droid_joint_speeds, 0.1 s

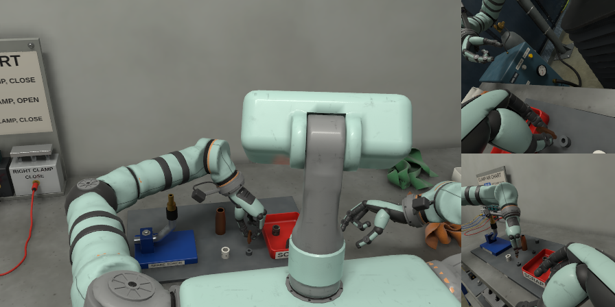R joints -1 81 6 135 120 -45 44, 353 -200 147, -22 73 -64, 96 29 0, 26, tips 13 13 104, 13 66 105, 5 37 62. L joints 86 35 -72 80 -86 82 91, 473 -14 69, 0 1 -100, 50 87 1, 0, tips 13 -32 104, 15 -49 105, 5 -37 56. Torso joints 230. Base. Camera -357 172 805, 84 -14 -52, -16 -99 1

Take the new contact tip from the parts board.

[0.00, 0.00, 0.00, 0.00, 0.00, 0.00, 0.00, 0.68, 0.000, 0.000, 0.000, 0.000, 0.000, 0.000, 0.000, 0.000, 0.000, 0.00, 0.02, 0.00, 0.02, 0.00, 0.00, 0.01, 1.00, 0.000, 0.000, 0.000, 0.000, 0.000, 0.000, 0.000, 0.000, 0.000, 0.000, 0.000, 0.000, 0.00]
